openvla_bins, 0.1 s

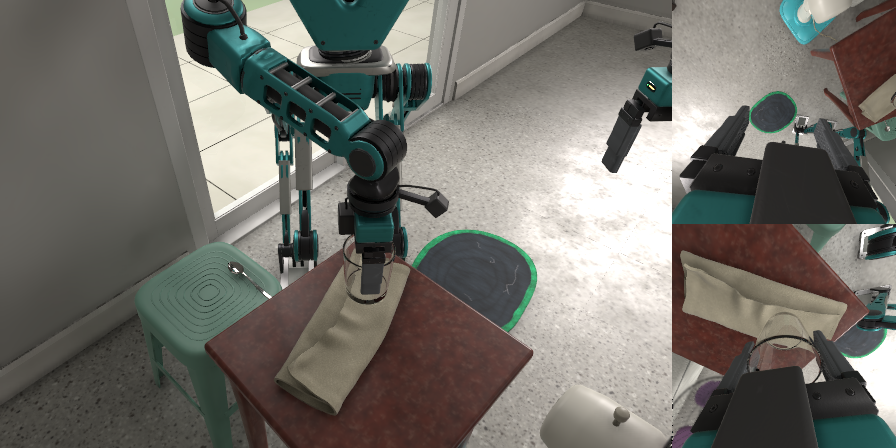R 49 62 725, -1 73 68, -5 -68 73, 81. L 431 -89 646, 0 74 68, -100 3 -4, 94. Camera 1146, 0 -73 -68

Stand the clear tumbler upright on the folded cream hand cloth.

128 133 132 128 128 128 192 128 128 128 128 128 128 255
